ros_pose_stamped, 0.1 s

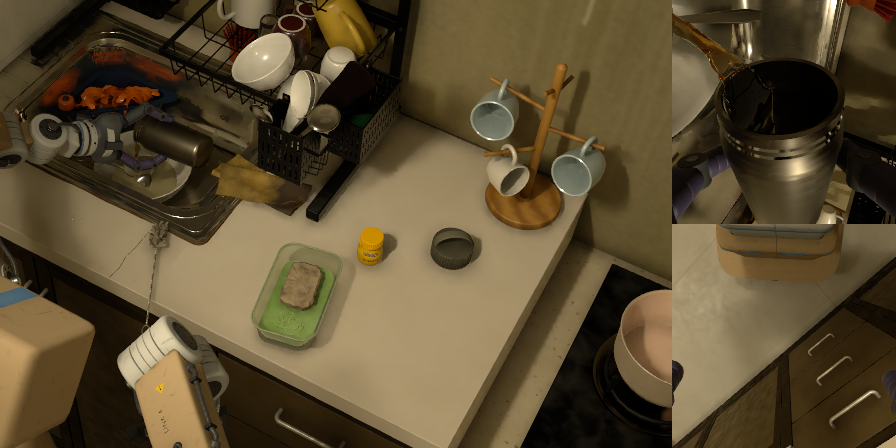R 283 28 968, 0 0 -100, 0 100 0, 126, tips 0 -74 146, 0 74 147. L 362 736 888, 89 23 -40, 30 37 88, 59, tips 0 38 146, 0 -38 146. Camera 163 -706 2340, 23 61 -76, 96 -28 7
right_pose: {position: {x: 0.2826, y: 0.0281, z: 0.9675}, orientation: {x: 0.001, y: -1.000, z: 0.001, w: 0.000}}
right_gripper: {position: 0.1261}
right_thumb: {thumb_x: 0.0000, thumb_y: -0.0744, thumb_z: 0.1461}
right_index: {index_x: 0.0000, index_y: 0.0736, index_z: 0.1467}
left_pose: {position: {x: 0.3624, y: 0.7362, z: 0.8880}, orientation: {x: 0.410, y: 0.729, z: 0.381, w: 0.394}}
left_gripper: {position: 0.0588}
left_thumb: {thumb_x: 0.0000, thumb_y: 0.0377, thumb_z: 0.1458}
left_index: {index_x: 0.0000, index_y: -0.0377, index_z: 0.1464}

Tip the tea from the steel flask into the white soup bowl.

right_pose: {position: {x: 0.2825, y: 0.0282, z: 0.9675}, orientation: {x: 0.001, y: -1.000, z: 0.000, w: 0.000}}
left_pose: {position: {x: 0.3615, y: 0.7389, z: 0.8882}, orientation: {x: 0.378, y: 0.747, z: 0.362, w: 0.409}}
left_gripper: {position: 0.0439}
left_thumb: {thumb_x: 0.0000, thumb_y: 0.0098, thumb_z: 0.1381}
left_index: {index_x: 0.0000, index_y: 0.0037, index_z: 0.1324}
